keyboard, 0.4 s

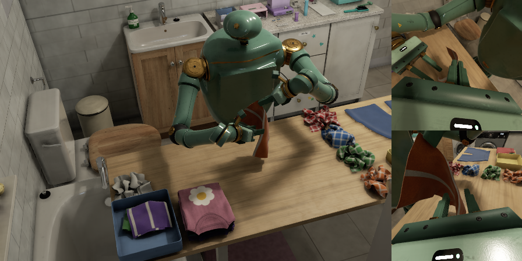R 178 1032 1300, 73 38 57, 66 -16 -74, 36. L 203 939 1360, -70 63 33, 47 5 88, 2. Base. Camera 1243, -4 62 79, 100 7 0

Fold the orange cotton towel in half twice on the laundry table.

R> d8 f3 w7 L> z2
